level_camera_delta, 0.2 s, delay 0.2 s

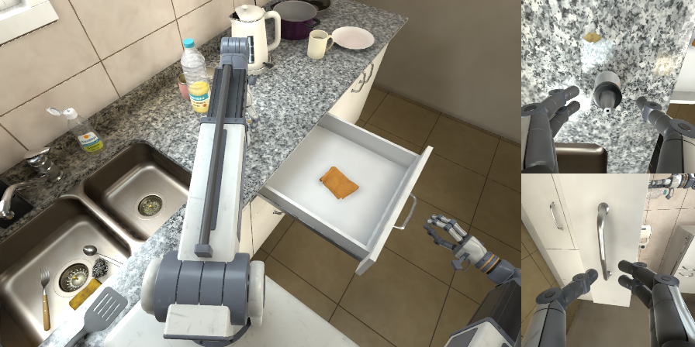R 536 809 366, -60 16 78, -13 -99 10, 27, tips 0 -23 146, 12 22 147, -12 22 146. L -63 641 648, 0 100 0, 80 -1 -60, 79, tips 0 48 145, 12 -47 146, -12 -47 147. Camera 1634, 0 82 57, 100 0 0

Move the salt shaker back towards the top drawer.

R500500500500500500501t500500500i500499500m500501500 L504427474500500500512t500506500i500494500m500494500
